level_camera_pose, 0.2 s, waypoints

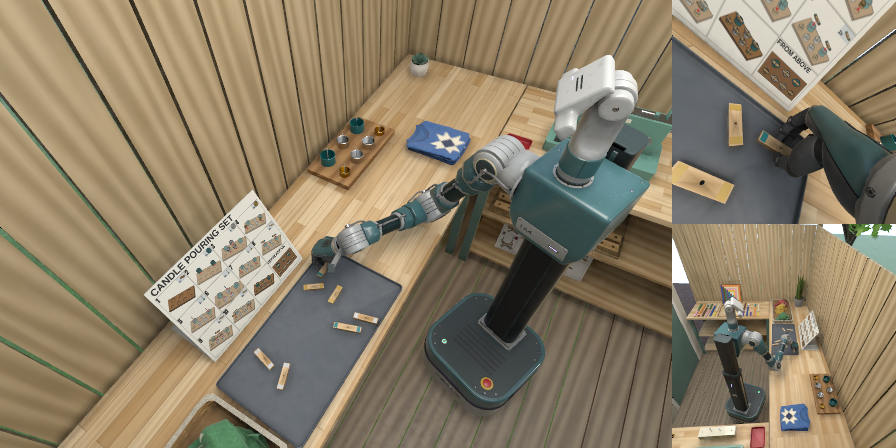R -109 1167 724, 1 100 -1, -86 1 50, 15, tips 15 32 124, 24 62 125, 6 62 125, -10 40 63, -21 39 57. Base. Camera 1187, -5 79 61, 100 6 0
R473792431501600499414501550015t500500500i500500500m500500500r500500500l500500500 B500500500

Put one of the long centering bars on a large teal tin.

R473790431501600499414501550000t500504500i499497500m500497499r500500499l500500499
